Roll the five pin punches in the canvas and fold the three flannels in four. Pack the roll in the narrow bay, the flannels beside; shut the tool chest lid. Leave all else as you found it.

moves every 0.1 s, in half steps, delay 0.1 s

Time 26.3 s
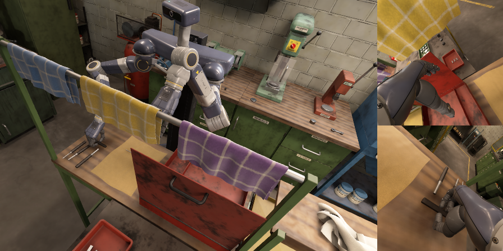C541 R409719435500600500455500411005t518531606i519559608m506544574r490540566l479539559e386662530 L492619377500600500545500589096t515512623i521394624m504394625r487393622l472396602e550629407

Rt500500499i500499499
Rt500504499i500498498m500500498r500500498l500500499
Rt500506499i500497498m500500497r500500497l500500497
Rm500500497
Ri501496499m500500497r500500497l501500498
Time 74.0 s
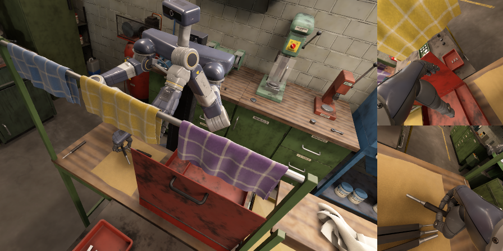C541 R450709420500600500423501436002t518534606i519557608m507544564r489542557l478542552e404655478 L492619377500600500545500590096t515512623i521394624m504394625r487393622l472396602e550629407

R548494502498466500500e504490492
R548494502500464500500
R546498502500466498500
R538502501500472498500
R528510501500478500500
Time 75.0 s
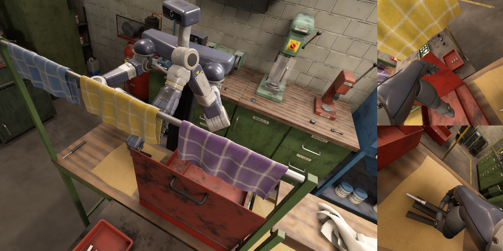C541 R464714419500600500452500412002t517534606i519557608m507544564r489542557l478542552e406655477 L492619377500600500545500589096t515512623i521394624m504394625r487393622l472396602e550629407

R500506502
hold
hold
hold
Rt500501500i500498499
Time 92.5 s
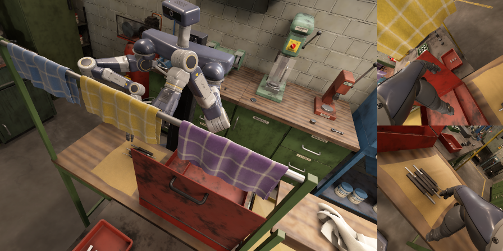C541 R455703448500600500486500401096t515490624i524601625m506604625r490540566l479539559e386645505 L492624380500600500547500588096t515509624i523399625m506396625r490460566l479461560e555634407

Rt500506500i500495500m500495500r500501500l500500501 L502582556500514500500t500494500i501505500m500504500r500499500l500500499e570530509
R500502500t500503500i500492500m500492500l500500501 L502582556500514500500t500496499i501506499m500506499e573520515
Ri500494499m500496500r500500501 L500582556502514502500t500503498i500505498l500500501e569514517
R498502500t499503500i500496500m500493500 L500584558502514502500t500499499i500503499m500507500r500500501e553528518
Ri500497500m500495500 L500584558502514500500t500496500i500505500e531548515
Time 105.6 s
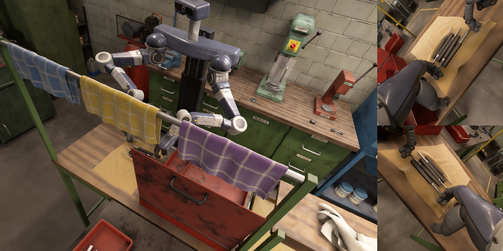C541 R454714452501600506486506401053t515513624i523581625m506580625r490540566l479539559e400646528 L499714428505600504574493567053t515487624i524419625m506420625r490460566l478461559e593674453

R509502520i500499500 L509500520i499501500
R509502520 L511502520i499502500
R509502522 L509502520
R509502522i501498500e498496502 L509502520
R509502520i500499500 L511502520i500502500
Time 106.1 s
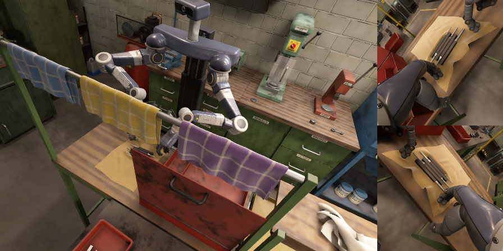C541 R456714456502600506486506401053t515513624i524580625m506582625r490540566l479539559e400646530 L501714433505600504574494567053t515487624i523419625m506419625r490460566l478461559e596676455

R509502520 L511502518
R511502522 L511502518i500503500e508496504
R511502522 L511502518
R509502520m500497500 L511502520
R509502520 L511502520
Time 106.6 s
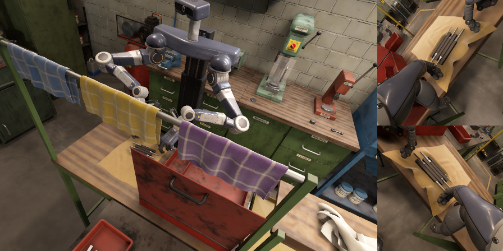C541 R459714461501600506486506401053t515513624i524580625m506582625r490540566l479539559e399647531 L503714437505600504574494567053t515487624i523420625m506419625r490460566l478461559e598676457

R509502520 L511502518
R507502518 L509502516m500501500
R505502514m500497499 L508502512
R504502510
R502502506m499497500 L502502504i501502500m500502500
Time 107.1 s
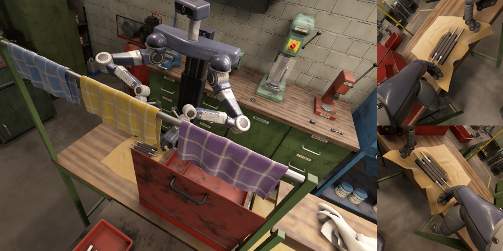C541 R461714464502600506486506401052t515513624i523580625m507579625r490540566l479539559e399648532 L505714440505600504574494567053t515487624i523420625m506419625r490460566l478461559e600677459

Rm500501500
Rm500502501
hold
R500504504498500500500 L502502502500500500500
R500508506486502501500m500501500 L504506504492496510500i499502500
R500510508474504501500t500503500i500497500m500499500 L506512506483494523500
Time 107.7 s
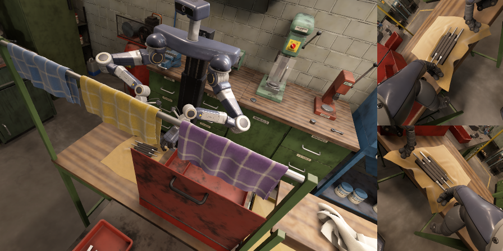C541 R461715464501600501486502401052t515513624i524580625m506579625r490540566l479539559e399650534 L505715440501600502574498568052t515487624i524421625m507421625r490460566l478461559e602678461

R500512508468504501500t501505500i500498500m500498500r500500499e500548546 L506514508479492527500m499500500
R500512504466504501500t500503500i500497500m500497500r501500500e504552548 L504514506479492527500t500497500i500502500m500502501
R500512502466506501500t500502500m500499500r501500500e510558554 L502514502481490527500t500495500i500502500m500503500
R500512500466506501500t500507499i500496500m500497500r500500498l500501498 L500512500479490527500t500497500i500503500
R500510498466506501500t501513498i500493499m500495499r499500497l501500497 L498512500479490525500t500497500
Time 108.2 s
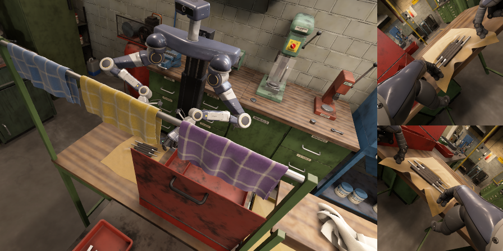C541 R461717464499595470482470406043t515518624i524576625m506576624r491540565l479539559e401665548 L505717440476595481564530570046t515483625i524423626m507422625r490460566l478461559e611687485

R502508498468506501500t501513498i500493499m500494499l501500497 L496510500479490525500t500492499i500505500m500504500r500500498l500500499e507522572
R502506498472504503500t501512498i499493499m500492499r500500497l501500497 L496508498481494521500t500497500m500503501r500499500l501500500e506510554
R500506498474502503500t500506499r500500497 L498506498483498517500t500496500i500505500m500504500r500500501e504506544
R500504496478502503500t500507499i500495500m499494500r500500497l500500498 L498504498483498515500t500497500i500504500m500505500r500500501l500500501e500508544
R502502496482500503500t500503500r500500497l500500498 L496502498484498513500t500496500i500505500m500505500e494512540
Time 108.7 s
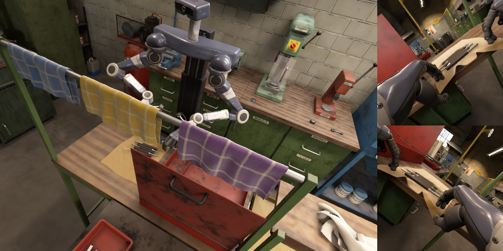C541 R461718462496584447480447418018t516534622i523566624m506568623r490540561l479539555e407676559 L503719439461584463553554566034t515477624i524430626m507427625r490460566l479461559e612691501

R500500496486500503500t500498501i500499500m500498501l500501498 L496500498490500510500t500496500i500505500m500505500e495508524
R498500496490500502500t500499501i500498500m500497501r500501499 L498500498494500506500t500496500m500505500e498502506
R500498498494500502500t500502500i500497500m500497500r500502499l500501500 L498498500496500504500t500496500m500505500
Rt500505499i500496499m500496499 Lt500497499i500503499m500502499
Rt500506499i500496499m500496499 Lt500490497i499507498m500505498r500500497l501500498
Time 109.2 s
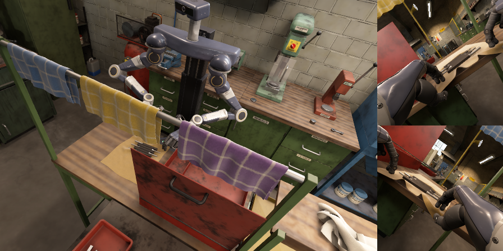C541 R460718461494580440481440422011t516537622i523562624m506563624r490541558l479540553e408678560 L502718438456579458549561563023t515472624i524435625m507433625r490460566l478461560e611692504

Rt500506498i500496499m500495499 Lt501485495i499509497m499508497
Rt500505499i500496500m500495499r500501499l500501499 L502500500t501487496i499508498r500500497l501500497
Rt500506498i499496500m500494499 Lr500500497
Rt500507498r499501498l500501499 Lt500500501i500502500m500502500r500500497l500500498
Rt500503500i500499500m500496499 Lt499504502i500500501m500500501r500500497l500500498
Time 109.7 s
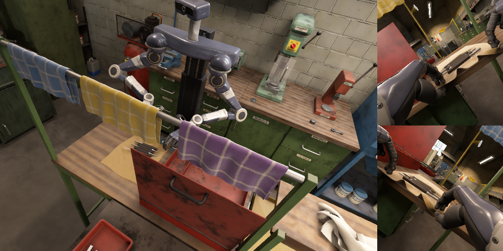C541 R461717461494580440481440422003t516541621i522557624m506561624r490543557l478542552e408677560 L502718439455579458549561562006t516461621i523441624m506437624r490460561l479461556e611692504

Rt499498501i501501501m500498500 L502504500500500498500r500499498l500500498
Rr500500501l500499501 Lt499502501i500502500m500501500l500499498
Rt499498501 Lt500501501i500502500r499499499
Rt499498501r500499502l501499501 Lt500502501i500501500m500501500
Rt499497501i500501500r500499502l501499501 Lr500499501l500500501
Rm500499501r500499503l501499502 Lt500502501r500500502
Rt500498501r500499503l500499503 Lr500500502l501501502
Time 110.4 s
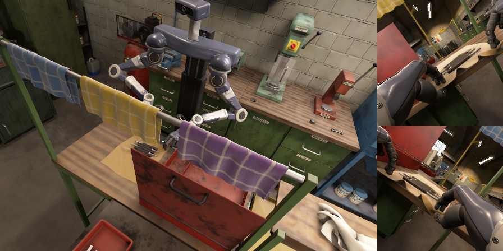C541 R461717461494579440481440423008t515536623i523559625m506560624r490541559l479540554e408677560 L502718439456579458549561562012t515466624i523441625m506437625r490459560l478460554e611692504

Rm500500501l500500502 Lt500502500r500500502l500500502
R498502498510500498500t500499500r500500502l500500502 L502502496508500494500t500501500r500500502l500500502e508488458
R496498494524500495500t500499500i500501500m500501500r500499505l501499504 L500498494517500485500i500499500m500499500r500501505l500501504e514468399
R496496490532498493500t500502499m500499499 L498494492525502477500t500498500i500501500m500501500r500501504e505458374
R498494490534498493500t501507499i500498500m500497499r500500501l500500501 L496494492527502475500t501490498i499504499m500504499r500500501l501500500e491458382
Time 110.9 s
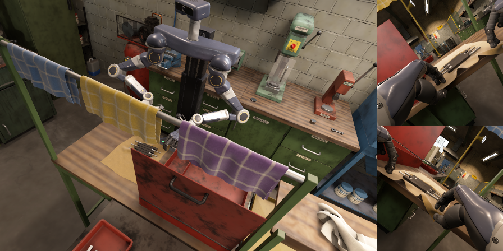C541 R460717460496586449480449416010t515535624i523559625m506561625r490540564l479539558e405674556 L502717438461585465553552567014t515467624i523440625m506436624r490460565l478461558e613687487

R498494494536498493500m500497500r500501498l500501498 L494494494527502475500t502483494i499508497m500508497r500500497l501500497
R498494494536498493500t501508498i500497499m500497500r500500497 L494494492527502475500t502483494i499509497m500508497
R498496490536496493500t500509497i499497499m499496499r500500497l500500498 L494496490527502475500t501486495i499507498m500506498r500500497l500500497
R498498488538496495500t500509497m499495499r500500497l500500498 L491496486527502477500t500493498i500503500m500501501r500500497
R498498488532498495500t500507498m500497500l500501498 L492496488523502479500t500491497i499504499m500500501l500499498
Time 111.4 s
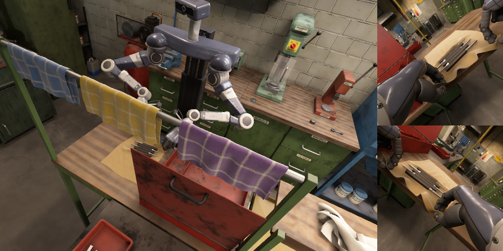C541 R460715459504598479480481404003t516539623i523556624m506557624r490540562l479539556e400659541 L502716437482598490563519575000t517460622i523446624m506444622r490460562l479461555e605676462

R498498492522500495500t500507498i500499500m500498500r500501498 L496498492515502485500t500488496i499504499m500502500r500500497l500499498
R498500498510500498500t500508497i500498499m500498499l500501499 L498498496508502492500t500486494i499505498m500503499r500499498
R500500500t500509497i500497499m500498499l500500499 Lt501484494i499505498m500503499r500499498l500499498
R500500500500500500500t499505499i500499500m500499500 Lt501483493i499506498r500499498
Rt499502500i500500501m500501501l501500500 Lt501482493i499507498m500502499
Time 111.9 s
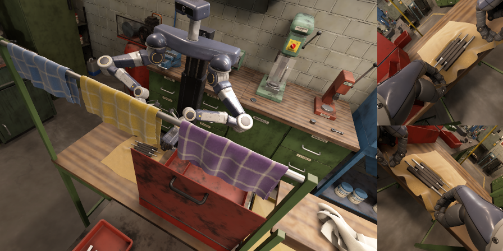C541 R460715458506600493480495402000t516542623i523556624m506555623r490541560l478540554e400655536 L501716437492600501566505575000t517461623i523447624m506447622r490459558l478459552e602672456

Rt499503499i500499500m500499500r500500501 Lr500499498l500499499
Rt500505498i500497499 Lt501482493m500502500
Rt500507498m500498500 Lt501481493i499508497r499499499
Rt500508497i499496499m500497499r500500499 Lr499499499
Rt500509497 Li498508497m499502499
R498500500t500510496i499495498m500496498l500500499 L500498496t501480492i497509497
R498496498t501511496i499494498r500501499 L498496494
R498490496t501512496m500495498r500501498 L498490492m500502500
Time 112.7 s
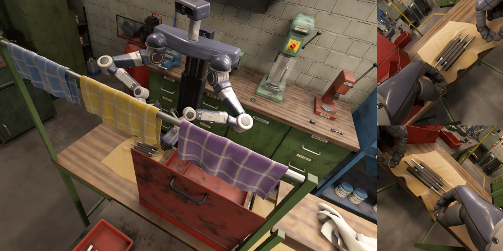C541 R459715458506600493480495402000t516542623i523556625m506555624r490541560l479541554e400654536 L501715437492600501566505575000t516460624i523448625m505450621r490457556l478458551e601672456

R498484496t501513495i499493498l500500499 L498482488e496486488
R498480494t501514494i499492497m499494497 L496480490t502484494e495484486
R498480494t501515494i498491497m499493497r500500499l500501499 L496480494t501490496i499506498m500499501e496488488
R498482496i498492497m499492497r500501498l500501499 L498482496t501492497i500505498m501498501
R498486496t502516493l500501499 L500486496
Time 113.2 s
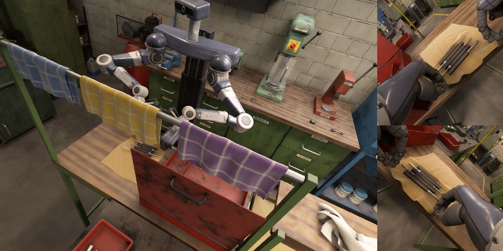C541 R458710456506600493480495402000t516544623i523554625m506554624r490542557l478541552e399651535 L500711434491600500566505575000t515458624i523447625m506449623r490457556l478458551e600669453

R500492498i498492496m500492496l500500499 L500492498
R500496500t502517493
hold
Rm499492496 L500498502
hold
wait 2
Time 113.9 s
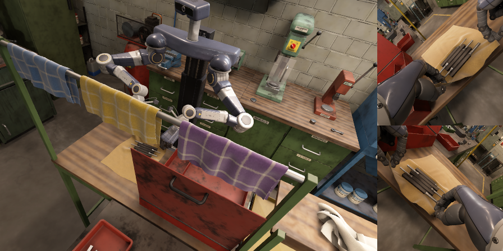C541 R458709456506600493480495402000t516545623i523554624m506554624r490543556l478542551e399651535 L499710433491600500566505575000t516458623i524447625m506447623r490457556l478458551e600668452

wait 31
R498498498502500500500 L498498498
R496496494504500500500 L496496494502502498500
R494496490506500500500e501482486 L496496488506504496500
R493496486508500498500e501480482 L493496486506504494500
R491496484508502498500e501482484 L493494484506504494500
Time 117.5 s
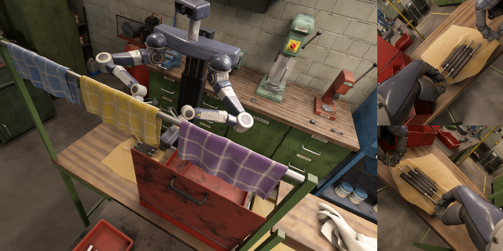C541 R457709453507600498480499402000t516545623i523554624m506554624r490543556l478542551e399648532 L498709431494600504567501574000t516458623i524447625m506447623r490457556l478458551e598665450

R491494486508502498500 L493494486506504496500
R491494486508500500500 L493494484506504496500
R491496486508500500500 L493496486506504494500
R491496486508500498500 L493496484506502494500
R489498484510500498500 L493498482508502494500
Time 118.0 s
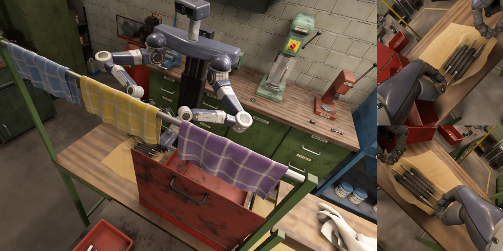C541 R454708449509599507479509402000t516545623i523554624m506554624r490543556l478542551e400644529 L496708426501599511570492571000t516458623i524447625m506447623r490457556l478458551e594661446

R489498484510500498500 L493498484508500492500
R491498484510498498500 L491498484508500492500
R491500486510498498500 L491500484508502494500
R491500486510500498500 L491500484508502494500
R491500484512500498500e509490478 L491498484506500492500e473482483
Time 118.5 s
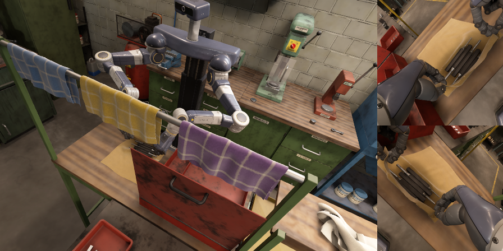C541 R452708445511598516480518404000t516545623i523554624m506554624r490543556l478542551e402643524 L494708422507598518570482569000t516458623i524447625m506447623r490457556l478458551e587658442

R491500484512498498500 L493498484506500492500e471480483
R491500484510498500500 L493500484508500492500
R491500484510500500500 L491500484510500492500
R491500484512500498500 L491502484508502492500
R491500484512500498500 L491502484508502492500
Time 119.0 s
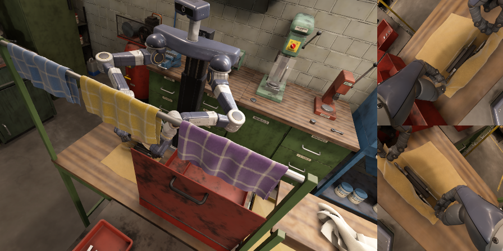C541 R449708440513595528482530406000t516545623i523554624m506554624r490543556l478542551e405641518 L492709417516595526568470567000t516458623i524447625m506447623r490457556l478458551e580654438

R494502488510500498500 L494500488506500494500
R498500492506498498500 L496498492504500496500
L498498498502500498500
hold
R500500502
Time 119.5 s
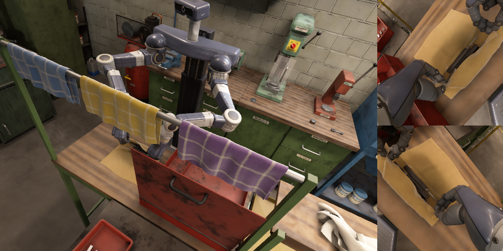C541 R448708438514594532483534408000t516545623i523554624m506554624r490543556l478542551e406642515 L491709416519594529567466566000t516458623i524447625m506447623r490457556l478458551e576653437

hold
hold
hold
R500498502
hold
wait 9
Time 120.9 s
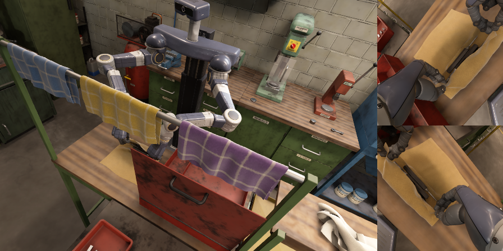C541 R448709438514594532483534407000t516545623i523554624m506554624r490543556l478542551e406642515 L491709416519594528567466566000t516458623i524447625m506447623r490457556l478458551e576653437

hold
hold
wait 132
R500496500 L500496500
R498492500 L500494498
R498490498 L498490496
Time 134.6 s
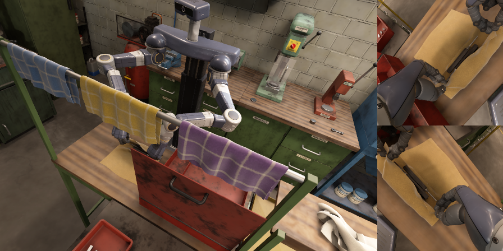C541 R448708438514594532483534407000t516545623i523554624m506554624r490543556l478542551e406641515 L491708415519594528567466566000t516458623i524447625m506447623r490457556l478458551e576653437

R498488496 L496486496
R498486496 L496486496
R498486496 L498486494
R498486494 L498486494
R498486494e506488490 L496486496
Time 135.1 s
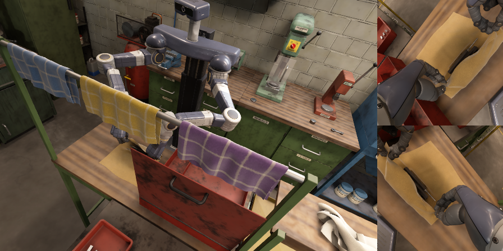C541 R447705436514594532483534407000t516545623i523554624m506554624r490543556l478542551e407640515 L490705414519594529567466566000t516458623i524447625m506447623r490457556l478458551e574652436

R496488492 L496488494
R496490492 L496490492
R496490492 L496490492
R496490490 L494490492
R496492490 L494492490
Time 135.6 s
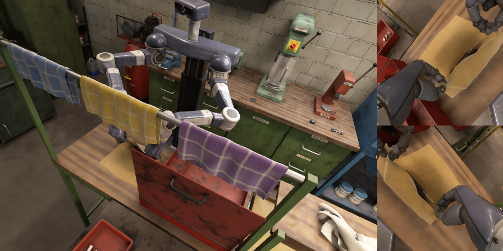C541 R446702434514594532483534408000t516545623i523554624m506554624r490543556l478542551e408638513 L488702411519594529567466566000t516458623i524447625m506447623r490457556l478458551e572650436

R496492492 L496492490
R496492494 L498492494
R498494494 L498494496
hold
hold
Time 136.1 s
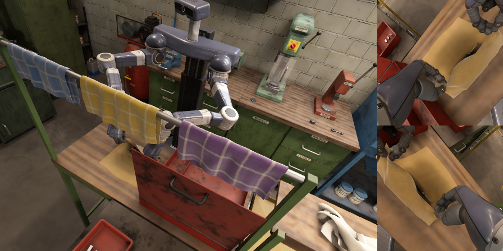C541 R445701431514594532483534408000t516545623i523554624m506554624r490543556l478542551e408638512 L487701409519594529567466566000t516458623i524447625m506447623r490457556l478458551e570649435

hold
hold
hold
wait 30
R500502504502500500500 L502502502
R502506506 L502506504502500498500
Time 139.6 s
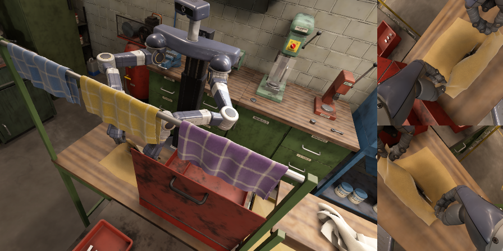C541 R445701432514594532483534408000t516545623i523554624m506554624r490543556l478542551e408638512 L487701409519594528567466566000t515458623i524447625m506447623r490457556l478458551e570649436

R502512506504500500500 L502512506e494498498
R502516508504500500500 L504516508504500498500
R502516508504500500500 L506516508504500498500
R502516508504500500500 L506516508504500496500
R504516510504500498500 L506516506
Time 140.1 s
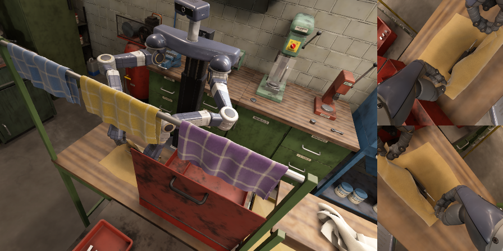C541 R445705433514592536483538409000t516545623i523554624m506554624r490543556l478542551e409640511 L488706411522592532566462565000t515458623i524447625m506447623r490457556l478458551e570650436

R504516510504500498500 L504516508502502498500
R502516510504500500500 L504516508504502496500
R502516508504500500500e506502494 L504516508
R502514506504500500500 L504514506502500498500
R502510506 L504510504
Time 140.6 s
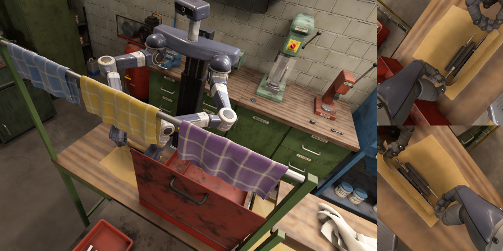C541 R446709435515591539484541410000t516545623i523554624m506554624r490543556l478542551e410642510 L489710412524591534566459563000t515458623i524447625m506447623r490457556l478458551e569652436

hold
hold
hold
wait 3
R500498500t502514493i499492497m499493496 Lt500494498i498504499m499500500r500500501
Rt501504497i500497499m500497498r500498504l501499503 L500498500t500500499i499500500m500498501r500501504l500500502
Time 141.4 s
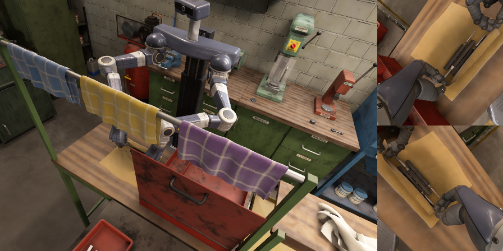C541 R446711435515591540484542411000t516545623i523554624m506554624r490543556l478542551e410642510 L489711412525591534566459563000t515458623i524447625m506447623r490457556l478458551e569652436

R500498498t500488501i500509501m500508501r500496505l501498507 L498498498t500511501i500490500m500489502r500502508l501503505
Rt499484502i500512501m500512501r500499505l500499505 Lt500514501i500486500m500488501r500501506l501503507
R500498500t499484502i500512501m500512501r500500503l500499502 L500498500t500513501i500488500m500491501r500500503
R500498502t500492501i500505500m500505500r500499503l500500502 Lt500506500i500495500r500500502l500500504
Rr500500502 Lt500502500r500500502l500500502
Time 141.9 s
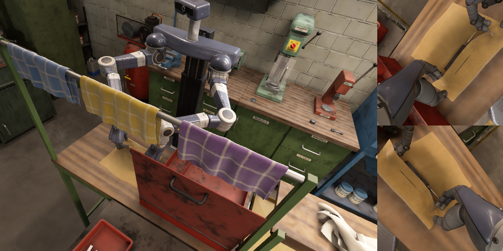C541 R446710435515590540484542411023t515528624i523566625m506566625r490540563l479540557e410642510 L489711411525591534566459563023t515472624i524434625m506434625r490459564l479461559e569652436

Rr500500502l500500502
Rr500500502 Lr500501501
Rm500501500r500500502 L500498502t500501500i500499500m500499500
R498496498498500500500 L500496498r500501501
R496492492496500500500t500498500i500502500m500502500 L498492494496500502500t500502500i500498500m500498500
R493488486492500502500 L494488490492498504500
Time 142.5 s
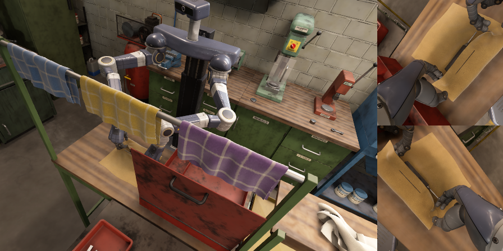C541 R445710434515591539484541410025t515527625i523566625m506567625r490540566l478540559e410642510 L489710411524591533566460563025t515473624i524433625m506433625r490460566l479461560e568652436

R491486484490500504500t500497500i500503500m500502500 L491486484492498506500t500502500i500498500m500497500
R491486482488500504500 L489488480490500506500t500502500m500498500
R489488480488502504500t500496500i500504500m500504500 L487488480490500506500t500504500i500496500m500496500
R487490472484500505500 L481490475486500511500
R483492463480498507500t500497500i500503500m500503500e502498498 L475492467483502515500t500504500i500496500m500496500
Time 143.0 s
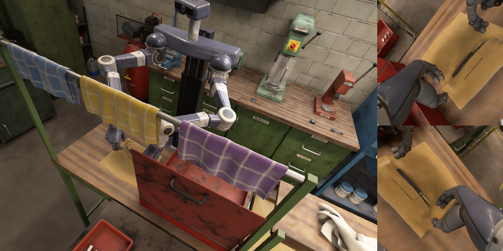C541 R442707427511595528482530406034t515523625i523571625m506571625r490540566l478540559e410641510 L485707404517596524568471567034t515477624i524429625m506428625r490460566l479461560e568652436

R480496457476496509500t500496500i500504500m500504500e502500498 L467494463481504517500t500504500i500496500m500496500
R480496449472496509500e504506496 L462496459477506517500t500504500i500496500
R478498447470496509500t500494500i500505500m500506500e504512496 L460498458475506517500t500506500i500495500m500495500
R478498451472494509500t500496500i500503500m500503500 L462500457477504517500t500504500m500497500e486508501
R482500461478496507500t500495500i500505500m500504500 L469500467483504515500t500504500i500496500m500496500
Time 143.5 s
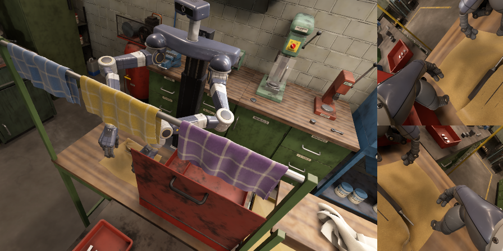C541 R436706412502600504485505401046t515516625i523577625m506578625r490540566l478540559e410643510 L474707392503600504574496567047t515484624i524422625m506422625r490460566l479461560e566654436

R487498472482498505500i500503500 L479498477486502511500
R493498486 L490498490492500506500
L498498498
L500498502498500502500
hold
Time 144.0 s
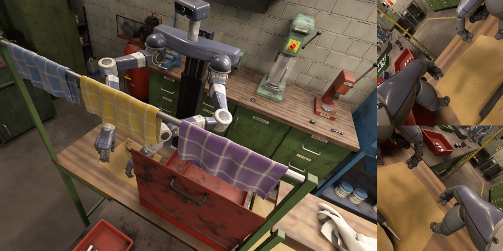C541 R433706408500600497486497401052t515513625i523580625m506580625r490540566l478540559e410644510 L470707388497600497574504567051t514486624i524420625m506420625r490460566l479461560e565655436

L502500502500500500500
R502500502
R500504502 L500504500
R498510502 L500508498
R498516502 L498514496
R498520500 L498520494
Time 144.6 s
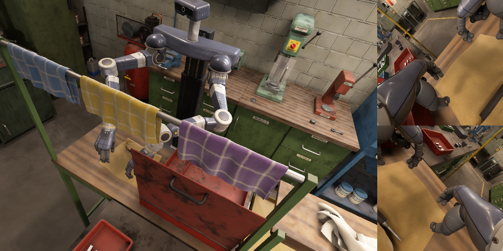C541 R433708408500600497486497401052t515513625i523580625m506580625r490540566l478540559e411646510 L470708387497600497574504567051t514486624i524420625m506420625r490460566l479461560e564656437

R496522500 L498522494
R496520502502500502500 L498520496
R498514502 L498514500500500498500
R502508502500500500500 L500508502
R500506502 L502506502500500500500
